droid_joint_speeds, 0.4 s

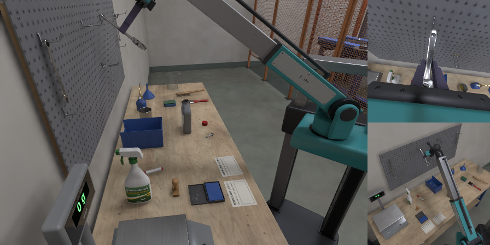R joints 58 126 373 9 -84 169, 555 -747 1554, 47 -48 -74, -71 -70 0, 21. Torso joints 712. Camera 1138 38 1659, -67 -56 -49, -63 78 -3

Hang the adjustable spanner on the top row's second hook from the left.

[-0.01, -0.04, -0.007, -0.01, 0.05, 0.00, 1.00, 0.000]
